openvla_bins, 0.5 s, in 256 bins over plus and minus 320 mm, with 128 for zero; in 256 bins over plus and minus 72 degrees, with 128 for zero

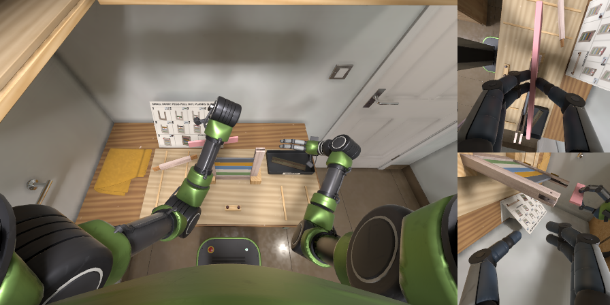R 249 -33 824, -88 -11 46, -45 -12 -89, 39, tips 0 -29 145, 12 28 146, -12 27 146. L -64 -51 758, -21 56 80, -12 -83 55, 3, tips 0 10 144, 12 -11 146, -12 -10 146. Base. Head 0 60. Camera 1042, 0 -49 -87

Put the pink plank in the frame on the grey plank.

128 128 128 128 128 128 80 128 128 128 128 128 128 128 128 128 150 134 133 128 132 135 0 128 128 128 128 128 128 128 128 128 128 128 128 128 128
